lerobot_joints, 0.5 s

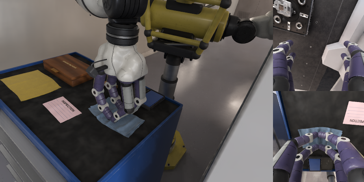R joints 107 5 -101 59 110 -90 157, 824 -6 27, 0 0 -100, -24 -97 -1, 0, tips 29 -12 232, 29 10 231, -29 11 232, -29 -10 232. L joints 2 114 3 87 -66 95 -92, 517 867 134, 0 0 -100, 0 -100 0, 202, tips 29 117 235, 29 -117 234, -29 -117 234, -29 117 234. Torso joints 548. Camera 1250 206 417, -79 -29 -54, -40 91 10
{"right_j1.pos": 107.2, "right_j2.pos": 4.8, "right_j3.pos": -101.4, "right_j4.pos": 59.3, "right_j5.pos": 109.6, "right_j6.pos": -90.1, "right_j7.pos": 156.6, "right_grip.pos": 0, "right_thumb_x.pos": 29.2, "right_thumb_y.pos": -11.9, "right_thumb_z.pos": 231.9, "right_index_x.pos": 29.5, "right_index_y.pos": 9.9, "right_index_z.pos": 231.5, "right_middle_x.pos": -29.5, "right_middle_y.pos": 11.3, "right_middle_z.pos": 231.8, "right_ring_x.pos": -29.5, "right_ring_y.pos": -10.0, "right_ring_z.pos": 231.7, "left_j1.pos": 1.9, "left_j2.pos": 113.7, "left_j3.pos": 2.5, "left_j4.pos": 87.3, "left_j5.pos": -66.4, "left_j6.pos": 95.2, "left_j7.pos": -91.5, "left_grip.pos": 100, "left_thumb_x.pos": 29.5, "left_thumb_y.pos": 116.9, "left_thumb_z.pos": 234.5, "left_index_x.pos": 29.5, "left_index_y.pos": -116.9, "left_index_z.pos": 234.5, "left_middle_x.pos": -29.5, "left_middle_y.pos": -116.9, "left_middle_z.pos": 234.5, "left_ring_x.pos": -29.5, "left_ring_y.pos": 116.9, "left_ring_z.pos": 234.5, "t1.pos": 548.0}

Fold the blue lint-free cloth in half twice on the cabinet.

{"right_j1.pos": 108.6, "right_j2.pos": 5.0, "right_j3.pos": -100.5, "right_j4.pos": 59.3, "right_j5.pos": 110.0, "right_j6.pos": -92.3, "right_j7.pos": 156.7, "right_grip.pos": 15, "right_thumb_x.pos": 29.2, "right_thumb_y.pos": -28.0, "right_thumb_z.pos": 234.4, "right_index_x.pos": 29.5, "right_index_y.pos": 28.1, "right_index_z.pos": 234.1, "right_middle_x.pos": -29.5, "right_middle_y.pos": 28.0, "right_middle_z.pos": 234.3, "right_ring_x.pos": -29.5, "right_ring_y.pos": -28.2, "right_ring_z.pos": 234.1, "left_j1.pos": 1.9, "left_j2.pos": 113.7, "left_j3.pos": 2.5, "left_j4.pos": 87.3, "left_j5.pos": -66.4, "left_j6.pos": 95.2, "left_j7.pos": -91.5, "left_grip.pos": 100, "left_thumb_x.pos": 29.5, "left_thumb_y.pos": 116.9, "left_thumb_z.pos": 234.5, "left_index_x.pos": 29.5, "left_index_y.pos": -116.9, "left_index_z.pos": 234.5, "left_middle_x.pos": -29.5, "left_middle_y.pos": -116.9, "left_middle_z.pos": 234.5, "left_ring_x.pos": -29.5, "left_ring_y.pos": 116.9, "left_ring_z.pos": 234.5, "t1.pos": 548.2}
